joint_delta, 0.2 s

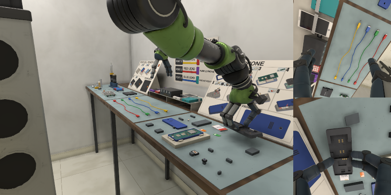R joints 3 -4 81 -21 -42 -146, 487 -266 44, 0 0 -100, -91 42 0, 36, tips 0 -26 129, 12 27 131, -12 27 131. L joints 2 48 28 -1 -116 -2, 638 238 186, 0 0 -100, -100 0 0, 126, tips 0 75 145, 12 -74 147, -12 -74 147. Torso joints 816. Base. Camera -132 -477 280, 66 72 -21, 74 -68 -2

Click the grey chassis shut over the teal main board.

R465484529426440637485t500504499i500495499m500497499 L500500501500500500500 B500500500
